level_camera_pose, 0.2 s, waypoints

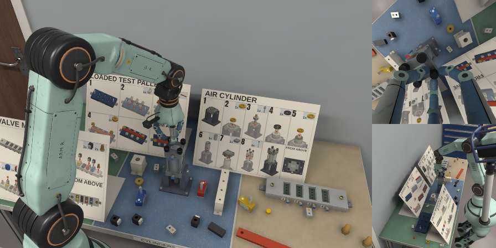R -53 763 778, 0 100 -1, -25 1 97, 22, tips 0 -19 147, 16 10 147, -17 10 147. Base. Camera 979, 0 67 74, 100 0 0
R487691445500600499475501597022t500500500i500500500m500500500 B500500500

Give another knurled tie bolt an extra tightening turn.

R487691445499600499476501597012t500505500i496497500m505497500
